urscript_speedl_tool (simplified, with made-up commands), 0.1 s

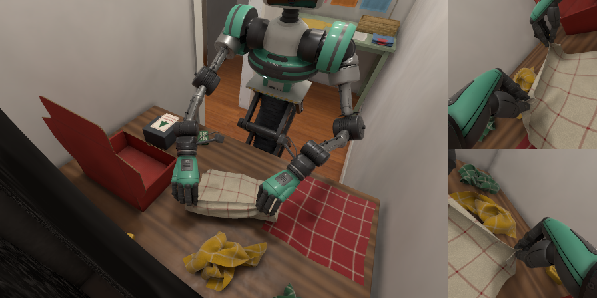R -73 598 378, 2 95 -32, 8 -32 -95, 0, tips 14 41 124, 22 52 126, 4 49 124, -13 47 122, -28 49 109. L 135 596 365, -26 95 -18, 79 32 53, 0, tips 14 -39 125, 22 -51 126, 4 -50 127, -12 -47 122, -28 -49 109. Base. Camera 694, 3 70 71, 100 -4 0

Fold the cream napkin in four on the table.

right: speedl(in_tool([0.008, -0.033, -0.043, 0.18, 0.07, -0.21]), a=5)
right: rq_move(255)
right: set_thumb([0.000, 0.000, 0.000])
right: set_index([0.000, 0.000, 0.000])
right: set_middle([0.000, 0.000, 0.000])
right: set_ring([0.000, 0.000, 0.000])
right: set_little([0.000, 0.000, 0.000])
left: speedl(in_tool([0.039, 0.015, -0.042, -0.15, 0.00, 0.05]), a=5)
left: rq_move(255)
left: set_thumb([0.000, 0.000, 0.000])
left: set_index([0.000, 0.000, 0.000])
left: set_middle([0.000, 0.000, 0.000])
left: set_ring([0.000, 0.000, 0.000])
left: set_little([0.000, 0.000, 0.000])
set_base([0.000, 0.000, 0.00])
